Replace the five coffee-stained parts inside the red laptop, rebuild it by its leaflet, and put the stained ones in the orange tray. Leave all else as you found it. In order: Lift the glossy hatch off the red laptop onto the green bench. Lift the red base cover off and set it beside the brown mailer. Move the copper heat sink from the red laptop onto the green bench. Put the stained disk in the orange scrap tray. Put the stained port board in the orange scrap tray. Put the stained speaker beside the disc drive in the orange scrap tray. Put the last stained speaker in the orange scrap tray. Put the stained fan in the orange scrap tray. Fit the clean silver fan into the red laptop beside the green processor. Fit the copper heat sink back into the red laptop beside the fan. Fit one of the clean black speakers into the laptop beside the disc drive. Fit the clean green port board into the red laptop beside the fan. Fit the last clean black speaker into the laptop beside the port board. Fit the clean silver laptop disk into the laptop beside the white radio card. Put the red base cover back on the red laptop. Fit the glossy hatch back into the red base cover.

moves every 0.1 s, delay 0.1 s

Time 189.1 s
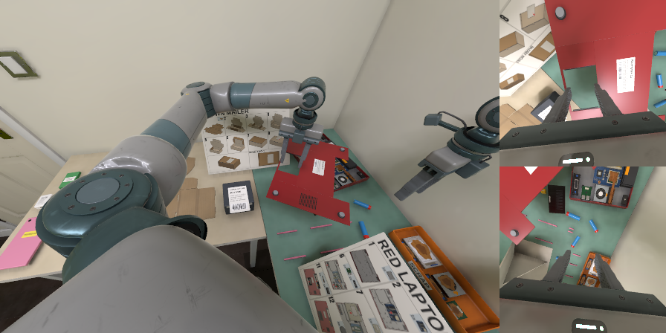C550 R616608315500600500594500535060e645530235 L542623358497600497593502464057e459568375 E540549

L561531532501490498500
L555535538501483499500
L549537544501476499500
L541538549502469499500
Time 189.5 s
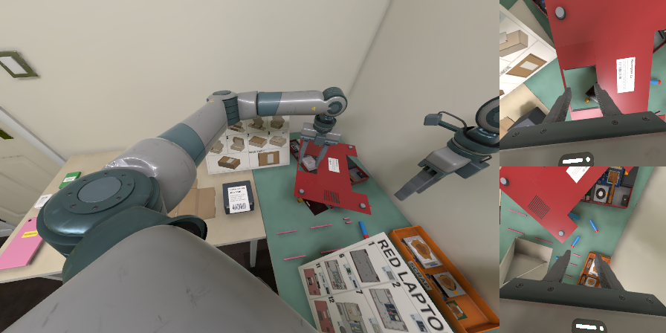C550 R616608315500600500594500535060e645530235 L563635369497600496597502476057e478573373 E540549

L533539552502465500500
L523537549502465500500
L515533543502468500500
L507527533502476499500
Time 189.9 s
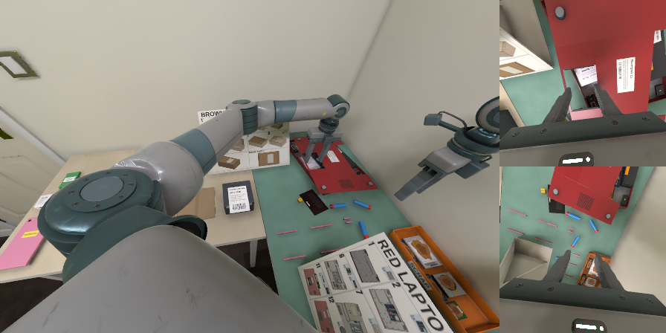C550 R616608315500600500594500535060e644530235 L575648385497600496599504516057e492578367 E540549

L502520522502483499500
L499512513
L498505506
hold
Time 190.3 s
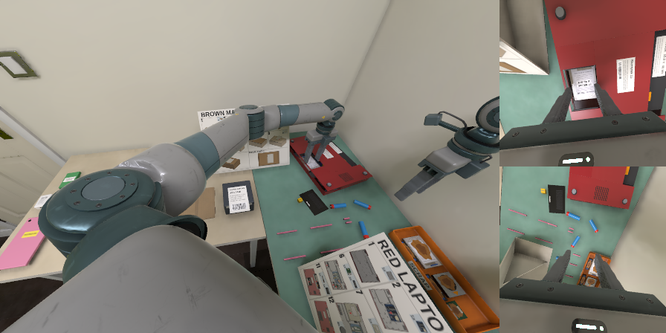C550 R616608314500600500594500535060e644530235 L576655392498600496594503535057e498581364 E540549

hold
hold
hold
L499498500
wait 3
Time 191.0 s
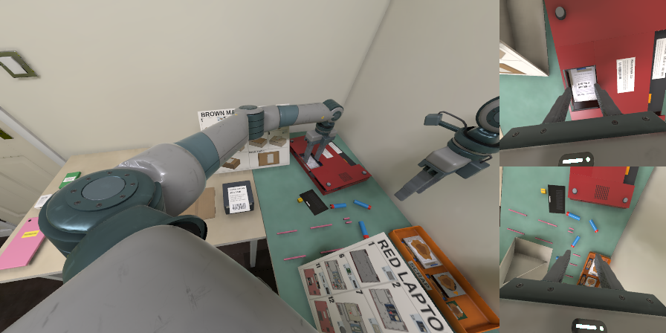C550 R616608315500600500594500535060e645530235 L576656393498600497594503535057e498581364 E540549

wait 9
L499500500
L499502500
L499504500
L499505500
L500503502
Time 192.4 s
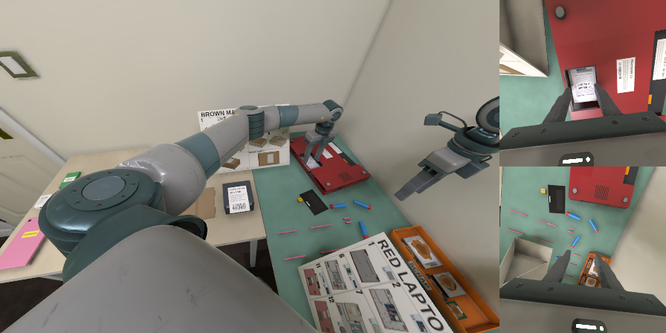C550 R616608315500600500594500535060e645530235 L576657393498600497594503535057e498581364 E540549

L501501504501500499500
L501503504501500499500
L501504502502500499500
L499505500
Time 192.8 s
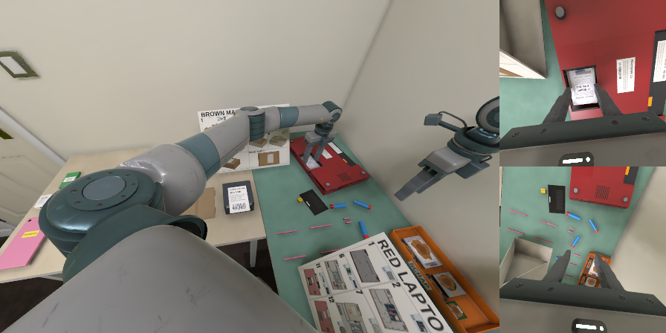C550 R616608315500600500594500535060e645530235 L577658395499600498594502535057e498582364 E540549

L498504500502499500500
L498503499
L497503499
L497503499500499502500
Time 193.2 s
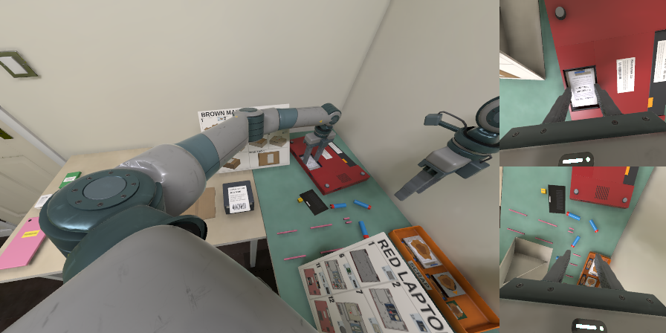C550 R616608315500600500594500535060e645530235 L577660395500600500594500535057e497583364 E540549

hold
L498503499
hold
hold
hold
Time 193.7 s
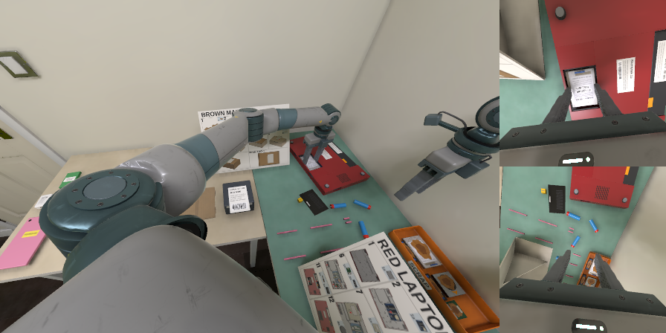C550 R616608315500600500594500535060e645530235 L577660395500600500594500535057e497583364 E540549

hold
L499499500500499501500
L499497501501500500500
L500496501501500499500
hold
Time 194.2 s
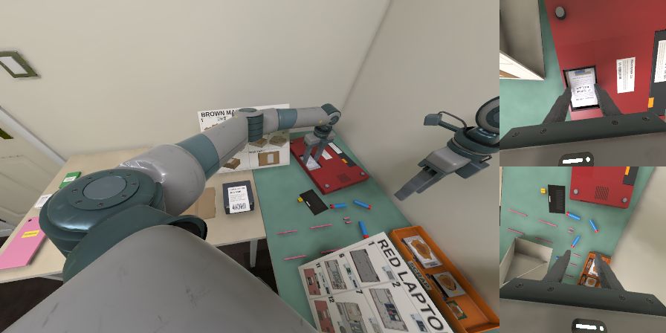C550 R616608315500600500594500535060e645530235 L577660395500600500594500535057e497583364 E540549

hold
hold
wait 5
L500496501501500499490
hold
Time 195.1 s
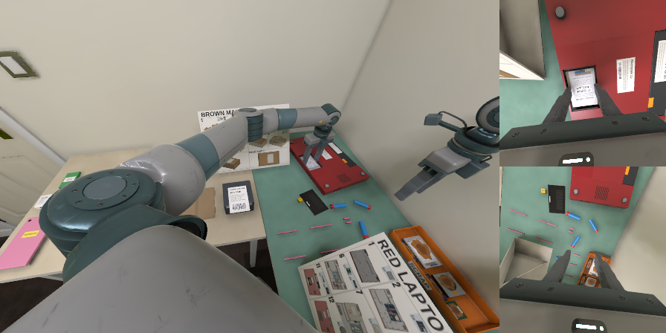C550 R616608315500600500594500535060e645530235 L577660394500600500594500535056e497583364 E540549

hold
hold
L498498499500500500460
L499493499500500500460
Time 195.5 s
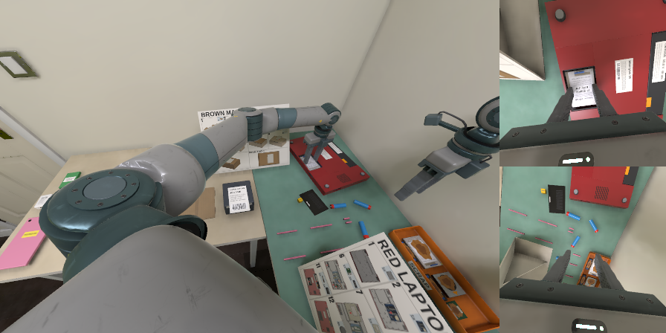C550 R616608315500600500594500535060e645530235 L577659395501600501594499535032e496583364 E540549

L506489501501500498483
L524490507505500495500
L541494513509500491500
L552496517511500488500
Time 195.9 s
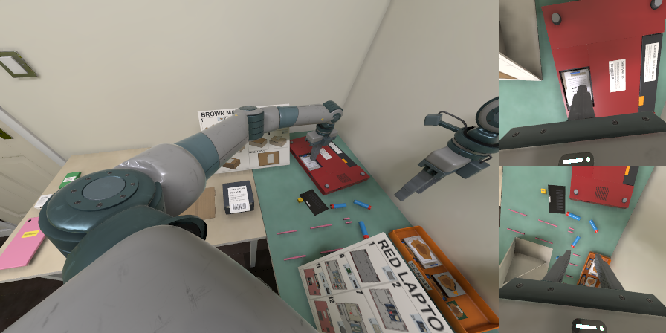C550 R616608315500600500594500535060e645530235 L581657397504600504594495535000e498582364 E540549

L548498516511500489500
L531501510
L514505504504500496500
L503506502
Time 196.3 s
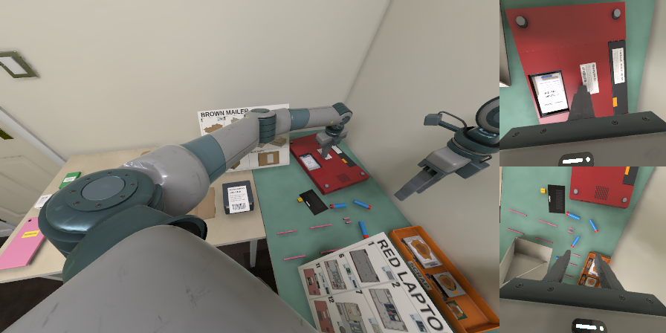C550 R616608315500600500594500535060e644530235 L596657402514598514592482534000e506581360 E540549

L500506500
hold
hold
hold
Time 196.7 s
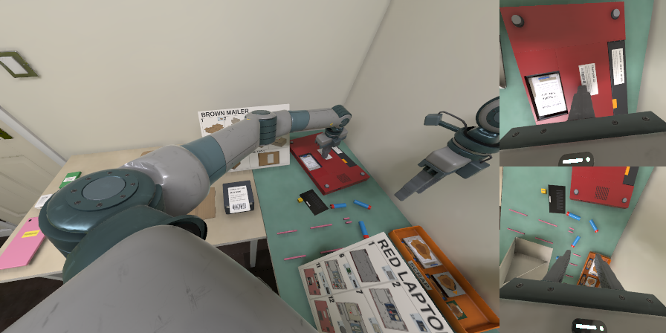C550 R616608315500600500594500535060e645530235 L596658402516598515592480533000e507582360 E540549

hold
hold
L499492499
L498484497
L493481487500499501500
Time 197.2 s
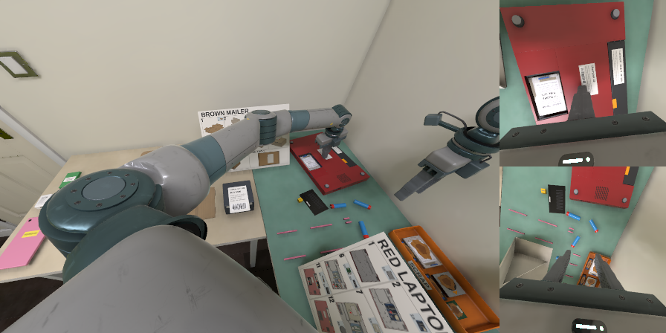C550 R616608315500600500594500535060e645530235 L596658402515598514592480533000e507582359 E540549

L486484473499499501500
L476490457497498503500
L470494445496498503519
L467497438495498504500
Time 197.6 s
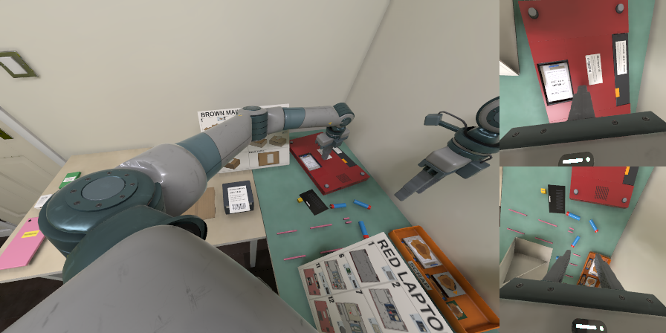C550 R616608315500600500594500535060e645530235 L591653392514598514592482535000e500581363 E540549

L466499436495498504500
L466500435495498505500
L466500435495498505500e484508503
L466500435495498505500e486507502
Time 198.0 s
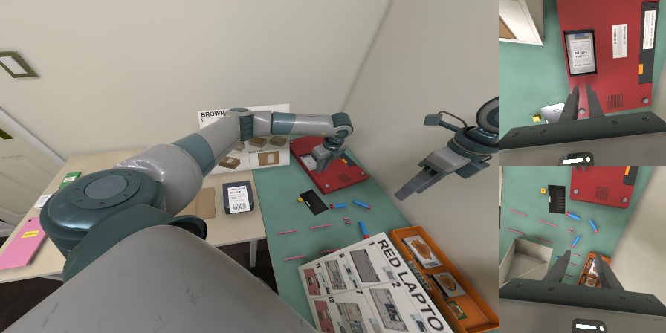C550 R616608315500600500594500535060e645530235 L580652370509599509592488538019e490584367 E540549

L466501435495498505500
L466505435494498505500
L467510438495499505500
L473516450495499504500
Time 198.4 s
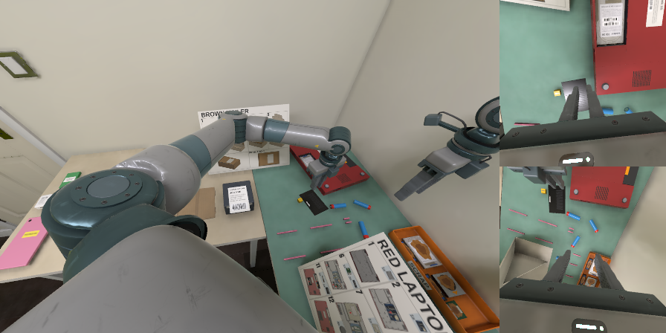C550 R616609315500600500594500535060e645530235 L569653349504600505591494541019e485587367 E540549

L481519464496499504500
L490514480
hold
L498501497
